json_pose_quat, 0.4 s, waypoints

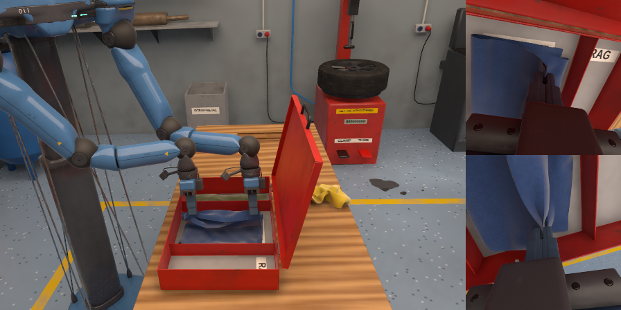R 428 169 106, 18 -13 -98, 63 -75 21, 3. L 592 303 105, 24 -20 -95, 61 -73 31, 4. Base. Camera 1231 -471 834, -61 65 -45, 74 67 -4
{"right": {"position": [0.428, 0.169, 0.106], "rotation": [0.090, 0.933, 0.343, 0.061], "gripper": 0.003}, "left": {"position": [0.592, 0.303, 0.105], "rotation": [0.139, 0.926, 0.342, 0.078], "gripper": 0.004}, "base": [0.000, 0.000, 0.000]}

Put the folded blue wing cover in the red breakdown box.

{"right": {"position": [0.428, 0.168, 0.108], "gripper": 0.043}, "left": {"position": [0.592, 0.302, 0.106], "rotation": [0.138, 0.926, 0.343, 0.078], "gripper": 0.044}}
